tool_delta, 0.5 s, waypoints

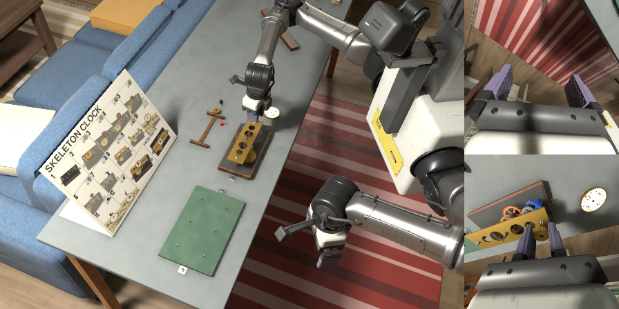R 82 1036 953, 0 100 1, 54 0 84, 25. L 200 860 411, 0 100 0, -13 0 99, 94. Base. Camera 1946, 0 80 60, 100 0 0

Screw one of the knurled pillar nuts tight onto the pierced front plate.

R500500521500499528492 L500500500 B500500500
